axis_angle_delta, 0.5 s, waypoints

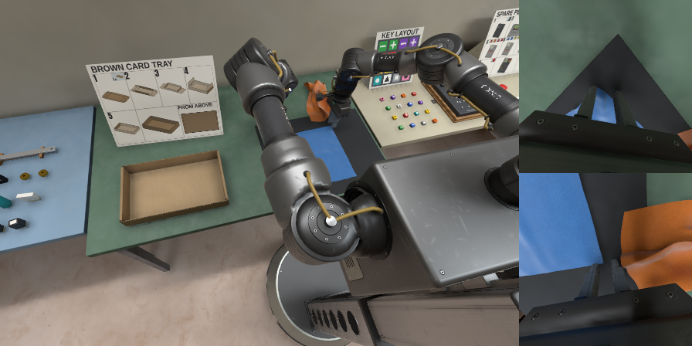R 590 -104 805, -13 0 -99, 99 3 -13, 23. L 581 170 804, -9 -1 -100, 57 -82 -5, 31. Base. Camera -11 393 1606, 46 -15 -88, -22 -97 4

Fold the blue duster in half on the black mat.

right position: 1.3 0.1 1.6; rotation: 0.00 -1.00 0.00 3.9; gripper: 2.0
left position: 2.2 1.5 1.5; rotation: -0.01 -1.00 -0.01 3.1; gripper: 2.8
base: 0.0 0.0 0.0
